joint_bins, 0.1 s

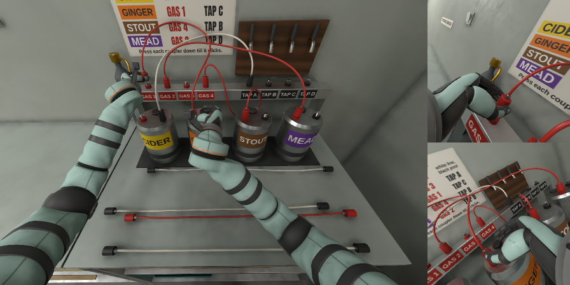R joints 56 3 -33 103 -3 -93 155, 633 27 254, 77 60 -21, 62 -79 -1, 35, tips 13 16 105, 18 63 105, 4 63 105. L joints 63 28 -8 78 7 -62 135, 805 245 297, 89 -39 -23, -41 -91 -6, 17, tips 12 -23 104, 18 -53 106, 3 -52 106. Torso joints 176. Base. Head 0 32. Camera 215 -18 535, 71 1 -71, 0 -100 -1

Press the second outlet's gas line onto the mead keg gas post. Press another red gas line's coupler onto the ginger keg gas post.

125 128 129 134 129 124 125 111 128 128 128 128 128 128 128 128 128 127 128 128 128 127 129 129 8 128 128 128 128 128 128 128 128 128 128 128 128 128 128 128
